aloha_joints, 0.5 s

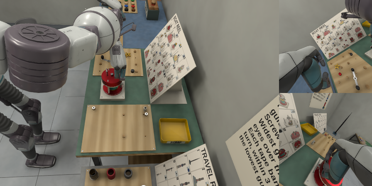R joints 87 14 -103 88 67 -108 161, 642 -8 106, 1 0 -100, 9 -100 0, 1, tips 24 42 133, 28 72 134, 9 54 82. L joints 60 68 -65 121 42 -65 58, 606 305 187, 0 -1 -100, -100 0 0, 13, tips 24 -35 134, 26 -81 135, 9 -54 93. Torso joints 559. Base. Camera 643 -603 728, 11 62 -78, 99 -7 8
[1.041, 1.188, -1.130, 2.112, 0.726, -1.127, 1.010, 0.11, 0.024, -0.035, 0.134, 0.026, -0.081, 0.135, 0.009, -0.054, 0.093, 1.525, 0.252, -1.805, 1.528, 1.161, -1.888, 2.807, 0.00, 0.024, 0.042, 0.133, 0.028, 0.072, 0.134, 0.009, 0.054, 0.082, 0.559, 0.000, 0.000, 0.000]

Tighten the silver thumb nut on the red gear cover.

[1.041, 1.188, -1.130, 2.112, 0.726, -1.127, 1.010, 0.11, 0.024, -0.034, 0.133, 0.026, -0.082, 0.135, 0.009, -0.054, 0.092, 1.519, 0.246, -1.796, 1.509, 1.176, -1.899, 2.820, 0.05, 0.024, 0.038, 0.133, 0.028, 0.076, 0.134, 0.009, 0.054, 0.085, 0.559, 0.000, 0.000, 0.000]
